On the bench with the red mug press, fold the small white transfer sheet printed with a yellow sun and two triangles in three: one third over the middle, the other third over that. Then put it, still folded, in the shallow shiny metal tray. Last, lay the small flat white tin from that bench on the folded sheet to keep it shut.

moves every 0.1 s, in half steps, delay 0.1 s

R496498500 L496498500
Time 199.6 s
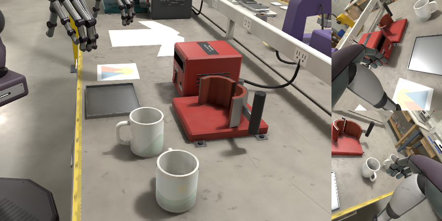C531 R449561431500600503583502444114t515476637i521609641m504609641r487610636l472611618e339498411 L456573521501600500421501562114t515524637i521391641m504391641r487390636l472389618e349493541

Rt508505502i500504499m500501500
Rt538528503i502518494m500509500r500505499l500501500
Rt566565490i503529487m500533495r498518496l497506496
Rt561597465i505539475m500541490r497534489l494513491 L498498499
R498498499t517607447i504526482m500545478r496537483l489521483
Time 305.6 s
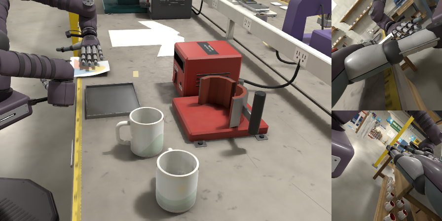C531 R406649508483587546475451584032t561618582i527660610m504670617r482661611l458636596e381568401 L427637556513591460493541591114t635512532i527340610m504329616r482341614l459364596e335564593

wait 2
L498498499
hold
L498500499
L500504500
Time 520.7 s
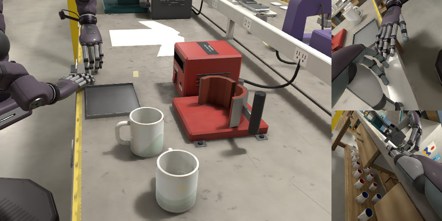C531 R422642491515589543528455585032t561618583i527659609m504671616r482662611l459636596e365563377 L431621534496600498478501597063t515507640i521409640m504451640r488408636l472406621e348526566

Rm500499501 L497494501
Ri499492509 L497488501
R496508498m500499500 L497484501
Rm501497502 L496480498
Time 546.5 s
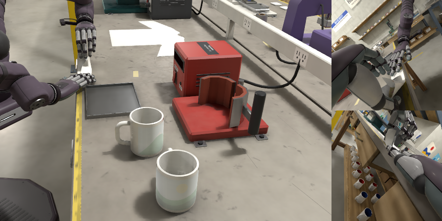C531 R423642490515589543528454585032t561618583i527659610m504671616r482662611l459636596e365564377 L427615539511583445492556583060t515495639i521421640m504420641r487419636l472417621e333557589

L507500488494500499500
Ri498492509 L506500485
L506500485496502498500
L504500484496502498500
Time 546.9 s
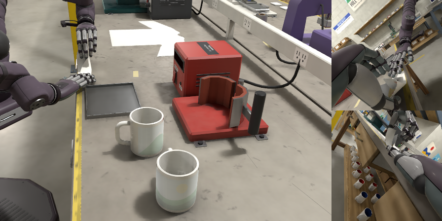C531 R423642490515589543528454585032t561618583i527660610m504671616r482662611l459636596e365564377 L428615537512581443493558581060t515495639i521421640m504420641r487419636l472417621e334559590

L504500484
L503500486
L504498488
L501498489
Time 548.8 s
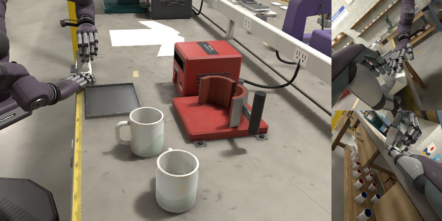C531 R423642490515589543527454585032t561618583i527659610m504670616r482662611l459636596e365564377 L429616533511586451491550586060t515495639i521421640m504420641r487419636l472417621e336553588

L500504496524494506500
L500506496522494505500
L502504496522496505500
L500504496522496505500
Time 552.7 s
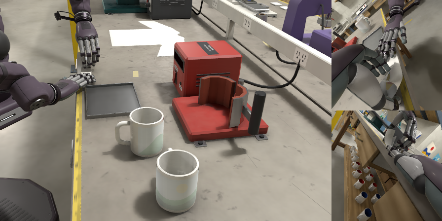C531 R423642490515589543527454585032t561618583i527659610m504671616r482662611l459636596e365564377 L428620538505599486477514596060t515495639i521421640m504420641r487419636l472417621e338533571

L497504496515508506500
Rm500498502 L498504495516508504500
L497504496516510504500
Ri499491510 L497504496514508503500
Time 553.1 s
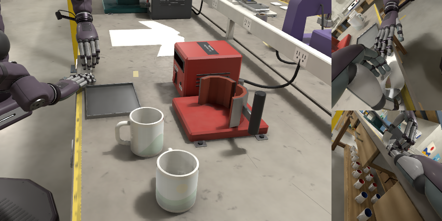C531 R423642490515589543527454585032t561618583i527659610m504671616r482662611l459636596e365564377 L428620538502600494481506598060t515495639i521421640m504420641r487419636l472417621e341530569

L497502496510508503500
Lm500501500r500504500l500503500
L499500497t500497500i500502500r500506500l500505500
Rm500498502 Lt500494501i500504500m500502500l500505500
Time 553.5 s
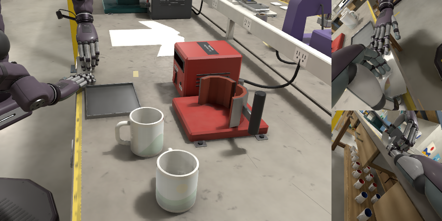C531 R423642490515589543527454585032t561618583i527660610m504671616r482662611l459636596e365564377 L428621537500600499484501599060t515495639i521420640m504421640r487421636l472419621e343528567

Lm500502500r500503500
Lt500497500m500502500r500502500l500502500
Rm500498502 Lm500502500r500502500l500502500
Ri499490509 Lt500501500m500502500r500503500l500502500
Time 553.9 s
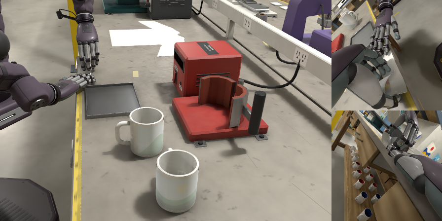C531 R423642490515589543527454585032t561618583i527660610m504671616r482662611l459636596e365564377 L428621537500600499485501599053t515491640i521423640m504422640r487426636l472424621e343528567

L497500501t500501500l500502500
L497498501496500498500m500503500r500502500l500502500
L497496501492502498500
Rm501498502 L497494501488502496500
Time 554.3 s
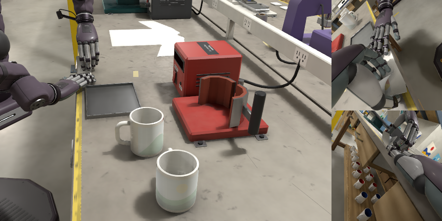C531 R423642490515589543527454585032t561618583i527659609m504671616r482662611l459636596e365564377 L428621537501600498485502599052t515492640i521424640m504425640r487429636l472426621e343529568

L497494501487502495500i500501500r500501500l500501500
Ri500491510 L497494501487502495500
L497494501488502496500l500501500
L497494501489500499500m500501500r500501500
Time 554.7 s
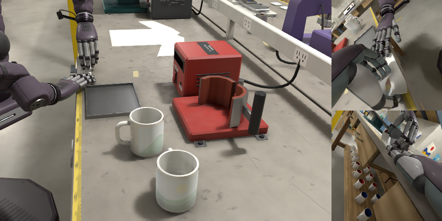C531 R423642490515589543527454585032t561618583i527659610m504671616r482662611l459636596e365564377 L428620537503600491486509599052t515492640i521425640m504425640r488430636l473427621e341532571

L497496501494500499500
Ll500501500
Li500501500
hold
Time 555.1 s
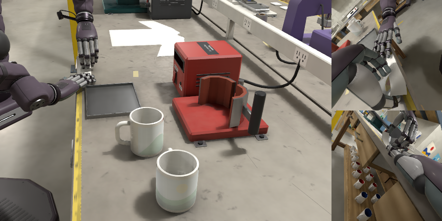C531 R423642490515589543527454585032t561618583i527659610m504670616r482662611l459636596e365564377 L428620537503599488486512598051t515492640i521425640m504426640r488431636l473428621e341533572

hold
Ri499490510 L499498497496500498500t500496500i500502500m500501500
L498496495494502499500t500492500i500504500m500502500e502504505
L499496493488502496500t500489499i500506499m500503499l500501500
L500494491486502497500t500490499i500506499m500504499r500502500l500502500
Rm500499502 L499496493486502497500i500505500m500505500r500504500l500504500
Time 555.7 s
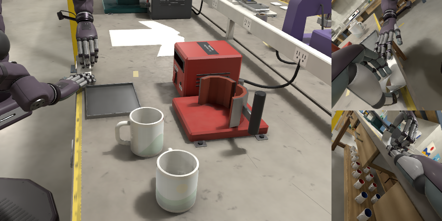C531 R423642490515589543527454585032t561618583i527659610m504670616r482662611l459636596e365564377 L428619536504599485487516598038t515483639i521430640m504429640r488431636l473429621e341533573

L499496493488502498500t500498500r500505500l500505500
Lt500499500m500503500r500505500l500504500
Lt500499500m500502500r500504500l500504500
Ri499491509 Lt500499500
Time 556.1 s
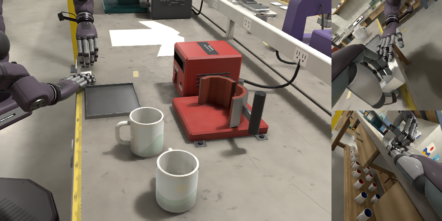C531 R423642490515589543527454584032t561618583i527659610m504671617r482662611l459636596e365564376 L428619536505598478488522597034t515483639i520434640m504434640r488437636l473434621e340536576

Rm500499501 Lt500505501i501495501m500495501r500491500l500491500
L498498499t500506501l500491500
Lt500505500l500492500
Lt500501500
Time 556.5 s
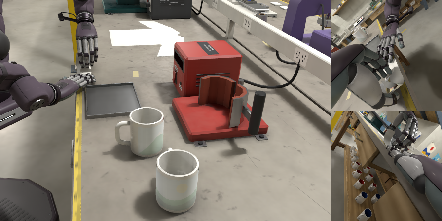C531 R423642490515589543527454584032t561618583i527659610m504671616r482662611l459636596e365564376 L428619535505597478488522597044t515488640i521430641m504429641r488429636l473427621e340536576

Ri500491509
hold
Lt500499500
L498498499500498500500
Rm501498501 L500496500500496500500
L501496503502492501500
L501494503503488499500
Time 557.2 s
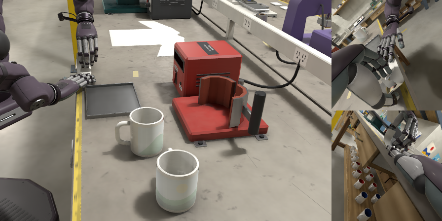C531 R423642490515589543527454584032t561618583i527659610m504670616r482662611l459636596e365564377 L428619536505597478487522597043t515487640i521429641m504429641r488428636l473426621e340536576

Rm500499501 L500492504504484500500
L500490504504484500500
L499488506506486501500
L497488505506488501500
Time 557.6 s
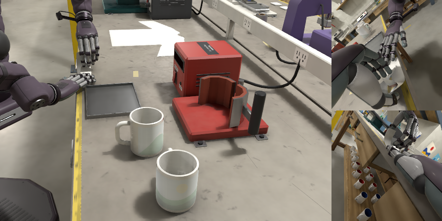C531 R423642490515589543528454584032t561618583i527659610m505670616r482662611l459636596e365564377 L429618536506598480481521596043t515487640i521429641m504429641r488428636l473426621e338535574

L497490505506492501500
L497492505506494501500
L498494504
hold
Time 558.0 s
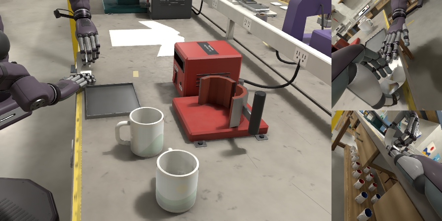C531 R423642490515589543528454585032t561618583i527659610m504670616r482662611l459636596e365564377 L428616538507599484475517595043t515487640i521429641m504429641r488428636l473426621e336533571

hold
hold
Ri500491510m500500502 L500500500502498501500
L501502498504496502500
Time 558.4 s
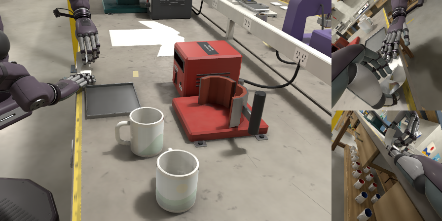C531 R423642490515589543528454585032t561618583i527659610m504671616r482662611l459636596e365564377 L428616538506599485475516595043t515487640i521429641m504429641r488428636l473426621e336533571

L503504499507494504500
Rm499501499 L504506497511492506500
L501506498513492505500
Rm499502497 L501506498515492506500
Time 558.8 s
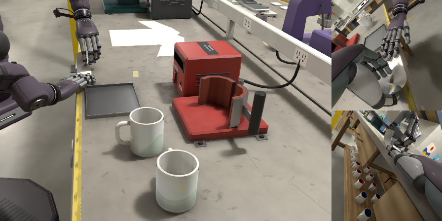C531 R423642490515589543528454584033t561618583i527660610m504672616r482662611l459636596e365564377 L429617538504599490471511595043t515487640i521429641m504429641r488428636l473426621e337530568

L497502501513494505500
Rm501501498 L497500505512496504500
L496498507
L496498507505498503500
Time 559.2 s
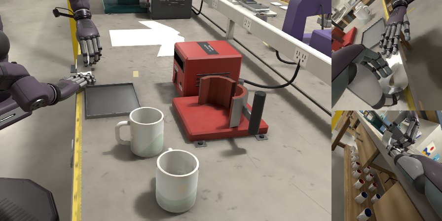C531 R423642490515589543528454584032t561618583i527660610m504671617r482662611l459636596e365564377 L429618539502600496468504595043t515487640i521429641m504429641r488428636l473426621e338527565

Ri500490509
Rm501502496
Rm501502496
Rm500502495
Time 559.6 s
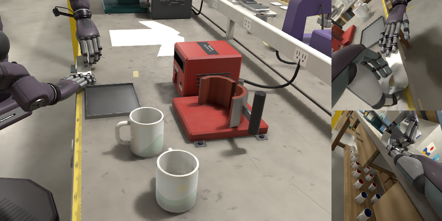C531 R423642490515589543528454584032t561618583i527659610m504671617r482662611l459636596e365564377 L429618539501600497467503595044t515487640i522429641m504429641r488428636l473426621e338527564

Rm500503494 Li499501499
Rm500503494
Rm500499502
Rm500497505
